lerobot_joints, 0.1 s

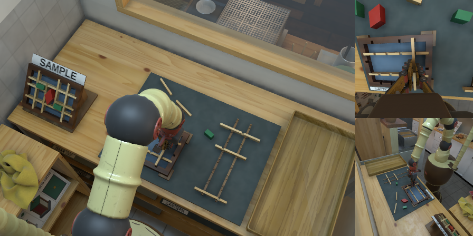R joints -18 13 42 102 19 22 -9, 472 182 62, 0 13 -99, 17 -98 -13, 7. Torso joints 255. Camera 77 -187 1352, 35 28 -89, 59 -81 -2
{"j1.pos": -18.2, "j2.pos": 12.7, "j3.pos": 41.7, "j4.pos": 101.7, "j5.pos": 18.9, "j6.pos": 22.3, "j7.pos": -8.8, "grip.pos": 5, "t1.pos": 255.0}

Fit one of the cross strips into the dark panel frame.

{"j1.pos": -18.2, "j2.pos": 12.9, "j3.pos": 41.8, "j4.pos": 101.5, "j5.pos": 19.0, "j6.pos": 22.2, "j7.pos": -9.0, "grip.pos": 0, "t1.pos": 255.0}
